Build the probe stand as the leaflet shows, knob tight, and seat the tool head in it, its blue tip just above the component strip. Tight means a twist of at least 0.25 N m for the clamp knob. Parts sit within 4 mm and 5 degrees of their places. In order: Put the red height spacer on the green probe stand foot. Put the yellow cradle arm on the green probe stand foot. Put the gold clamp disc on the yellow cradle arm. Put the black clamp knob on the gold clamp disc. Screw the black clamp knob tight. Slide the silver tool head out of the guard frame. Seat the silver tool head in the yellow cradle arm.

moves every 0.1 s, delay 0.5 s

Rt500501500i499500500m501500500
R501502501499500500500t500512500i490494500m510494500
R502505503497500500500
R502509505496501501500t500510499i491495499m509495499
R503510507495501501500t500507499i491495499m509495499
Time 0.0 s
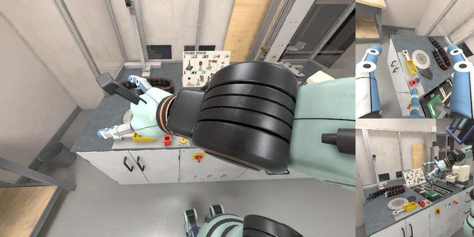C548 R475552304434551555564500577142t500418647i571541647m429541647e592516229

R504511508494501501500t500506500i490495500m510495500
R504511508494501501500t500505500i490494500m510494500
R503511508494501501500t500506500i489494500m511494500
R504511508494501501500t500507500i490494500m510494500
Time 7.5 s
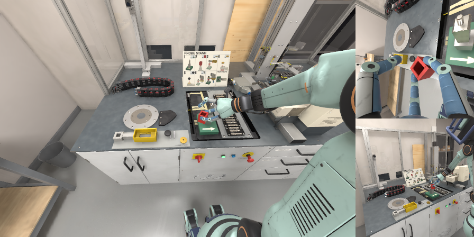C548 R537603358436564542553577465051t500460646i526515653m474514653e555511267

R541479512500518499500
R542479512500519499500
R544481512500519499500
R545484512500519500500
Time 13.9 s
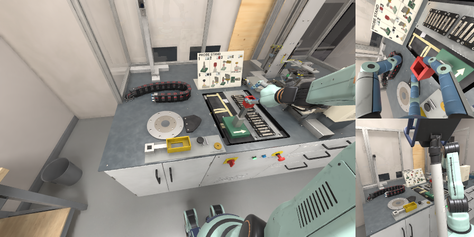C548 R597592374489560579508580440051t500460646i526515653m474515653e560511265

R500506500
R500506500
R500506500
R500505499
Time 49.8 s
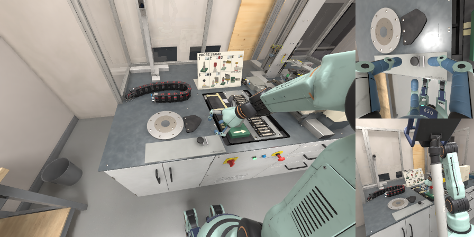C548 R548620348457585532573553457061t500462640i533519640m467519640e555511266

hold
hold
hold
hold
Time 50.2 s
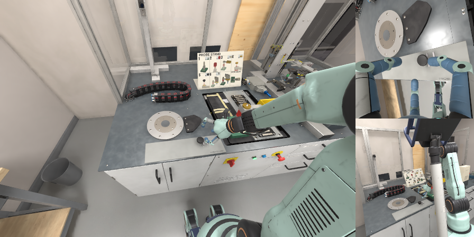C548 R540628343455580540561560448061t500462640i533519640m467519640e554511266

hold
hold
Rt500499500
Rt500492504i507504504m493504504
Rt500477508i516509507m482511508
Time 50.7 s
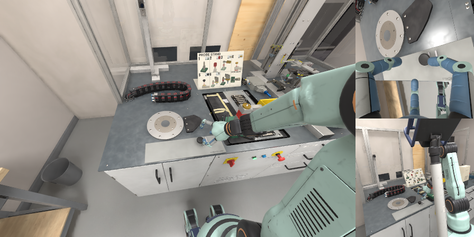C548 R538629342454579542559562448061t500462640i533519640m467519640e554511266

Rt500465507i531518507m473516507
Rt500469503i530517503m470518502
Ri521512499m479512499
Rt500491499
Rt500494499
hold
Rt500499499
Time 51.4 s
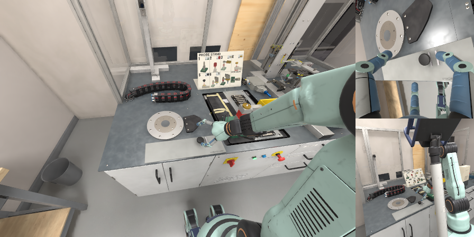C548 R538629342454579542559562448115t500432648i556533649m445532648e554511266

Rt500509500i493496500m507496500
Rt500513500i490494500m511494500
Rt500512500i490494500m510494500
Rt500509500i491495500m509494500
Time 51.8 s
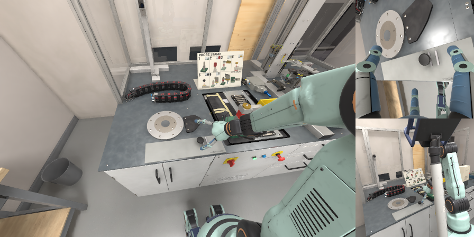C548 R538629342454579542559562448142t500417647i570541647m429541647e554511266

Rt500506500i491495500m510494500
Rt500505500i491494500m510494500
Rt500505500i491495500m510495500
Rt500507500i491495500m510495500
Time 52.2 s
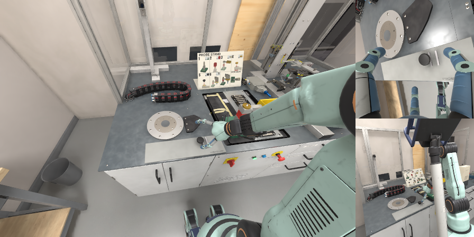C548 R538629342454579542559562448128t500427647i562536647m438536647e554511266

Rt500508500i490495500m510494500
Rt500508500i490494500m510494500
Rt500508500i490494500m510494500
Rt500509500i491495500m504497500
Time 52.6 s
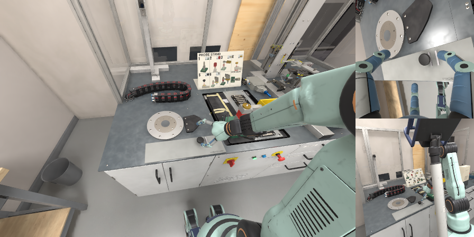C548 R538629342454579542559562448106t500436647i552530647m449529647e554511266

Rt500508500i495497500m505497500
Rt500511500i497498500
Rt500502499i496498499m504498499
Rt500509498i487492496m513493496
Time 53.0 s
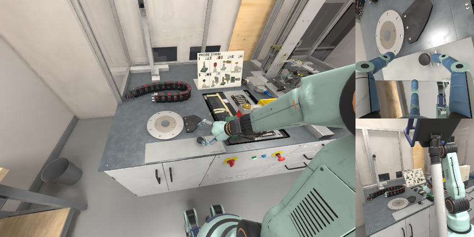C548 R538629342454579542559562448082t500445647i540523647m461523647e554511266

Rt500502500i499499500m501499500
Rt500510499i492495498m509495498
Rt500501501i506504502m494503502
Rm495503501
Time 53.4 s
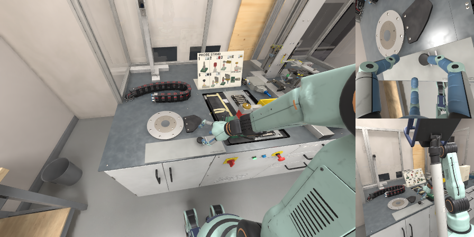C548 R538629342454579542559562448065t500457647i534520647m466519647e554511266

hold
hold
hold
R498509502
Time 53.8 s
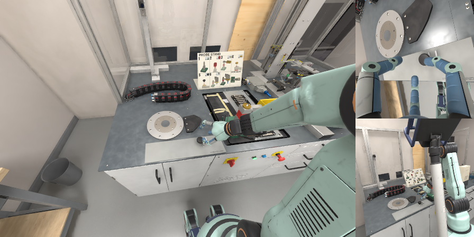C548 R538629342454579542559562448048t500464646i526515645m474515645e554511266

R495517504499500500500
R494522506
R493524506
R494523505
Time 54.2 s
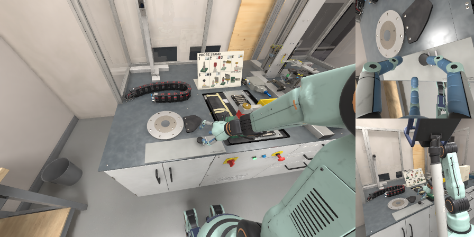C548 R538629342454579542559562448059t500462647i532519647m468518646e554511266

R495519504
R495517504
R496515503500501501500
R497512503
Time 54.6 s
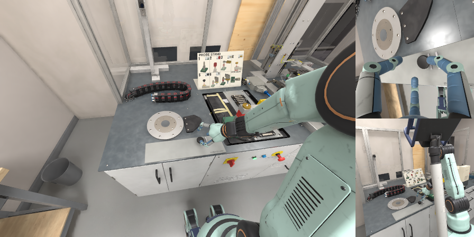C548 R536637344454579541559561447059t500462647i532519647m468519646e555513273

R497509502500500500500
R498506501
hold
hold
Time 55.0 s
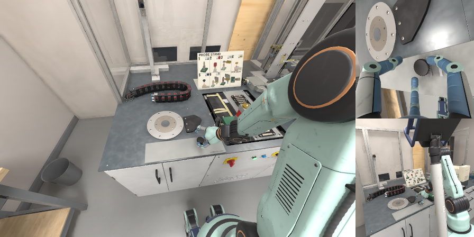C548 R534645346454579541559561447059t500462647i532519647m468519646e555518282

hold
Ri493496502m507496502
Ri494496502
Ri494496502m507496502
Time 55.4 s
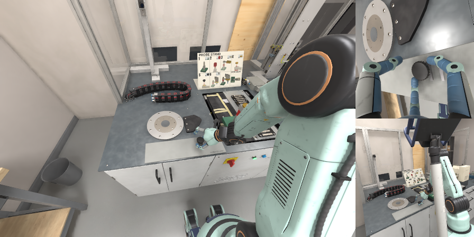C548 R533648347454579541559561447059t500462647i532519647m468519646e555520287

Ri494496502m507496502
Ri493496502m507496502
Rm507497502
Ri491498501m508498501
Ri489498500m511498499
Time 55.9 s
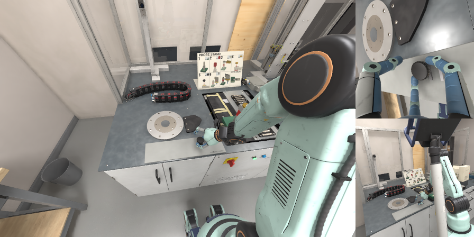C548 R533648347454579541558561447053t500462647i530517649m473516648e555520287

Ri489498499
hold
hold
hold
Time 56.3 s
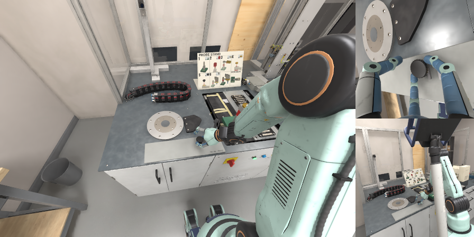C548 R533648347454579541558561447050t500462647i529515652m475512652e555520286

R499494501
R500485502
R505476503
R511470505i489498499
R521466509
R529465513500500500500i489497499
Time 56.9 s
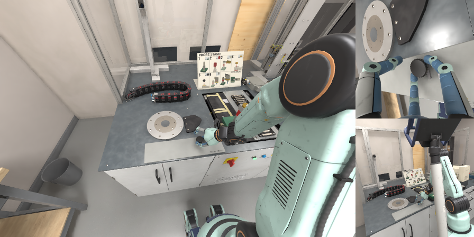C548 R533648347455579541559561447049t500462647i529514653m476512653e555520286

R534463515
R535464515i489497499
R536464516
R537463517
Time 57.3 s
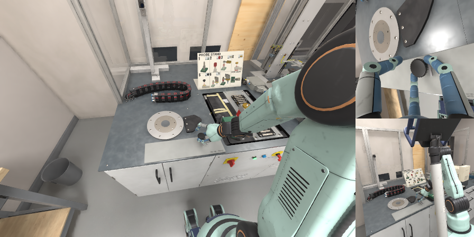C548 R535638348454579541558562447049t500462647i529515654m476512653e555516278

R536464516
R536464516
R535464516
R537465517501500500500
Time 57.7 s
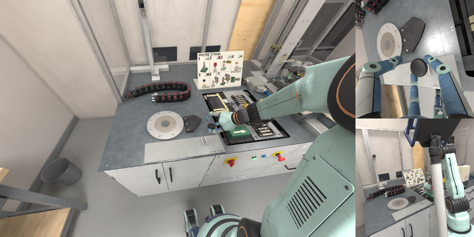C548 R549623354454579541559562447049t500462647i529514655m476512653e557513271

R540469518
R542476519
R541486518
R538494517
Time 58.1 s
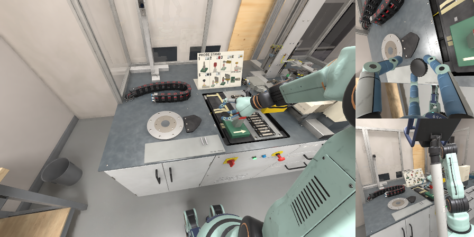C548 R565606361454579541559561447049t500462647i529514655m476512653e560513270

R530500513
R520502509
R509502504
hold
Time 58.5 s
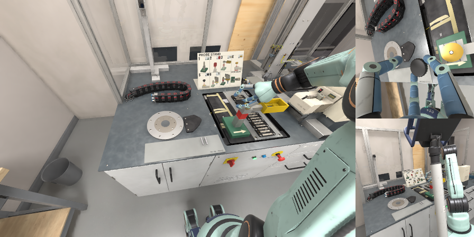C548 R582593368454579541559561447049t500462647i529514655m476512653e566515275

R500500500
hold
hold
hold
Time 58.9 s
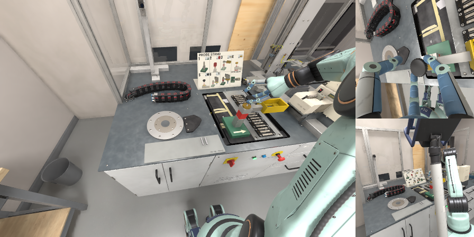C548 R595592374454579541559561447049t500462647i529514655m476512653e574520282

hold
R500501500
R500504500501500500500
R500506500502500499500
R500505499502500499500
R500505499502500499500
R501506499
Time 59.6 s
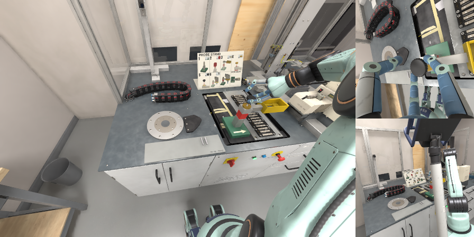C548 R596592374454579541559562447049t500462647i529514655m476512653e574521282

R500506499501500500500
R500506499501500500500
R500505499501500499500
R500505500501500499500
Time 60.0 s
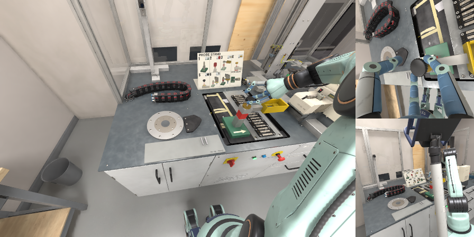C548 R596594374455578543559562449049t500462647i529514655m476512653e574520282

R500505500
R500506500
R500505500
R500504500
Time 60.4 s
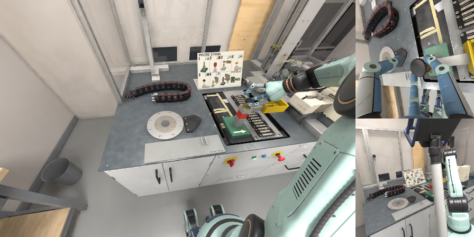C548 R596597374456578545560563450049t500462647i529514655m476512653e574520282

hold
hold
hold
Rt500499500m507498498
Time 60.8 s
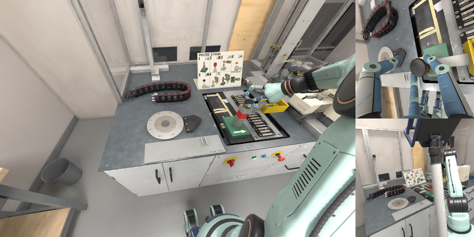C548 R596599374456578545560563451048t500462647i529513655m476511653e574520282

Rt500492502i502502500m497503500
Rt500482504i520512500m478513502
Rt500468502i537521496m460522498
Rt500467499i541523492m456524494
Rt500478497m469517492
R500500500t500486496i515508494
